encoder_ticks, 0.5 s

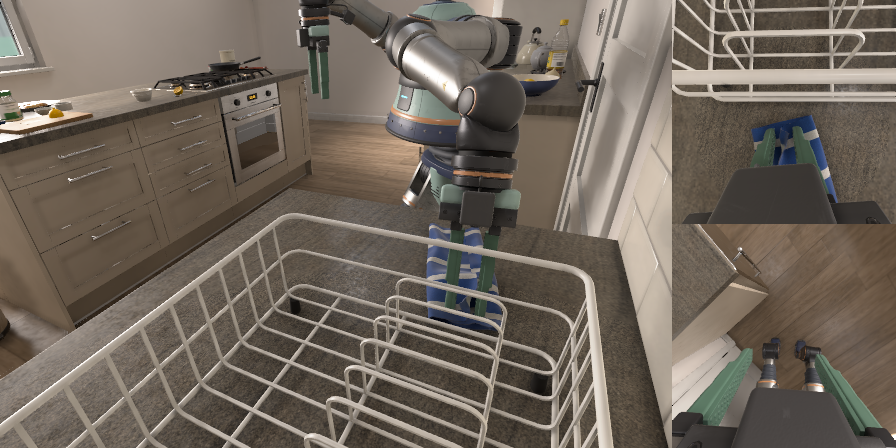R joints 122 -4 -102 73 -56 87 -108, 404 74 1093, 0 0 -100, 0 -100 0, 80. L joints 96 22 102 64 91 63 142, 410 698 933, 21 27 -94, 77 -64 -1, 22. Torso joints 348. Camera 650 995 1236, -24 -85 -47, -95 30 -5
3430,2004,885,2876,1413,3039,823,80,3136,2297,3214,2779,3078,2763,3664,22,348

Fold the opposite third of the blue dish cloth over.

3430,2004,885,2876,1413,3039,823,80,3135,2304,3215,2775,3080,2763,3660,0,348
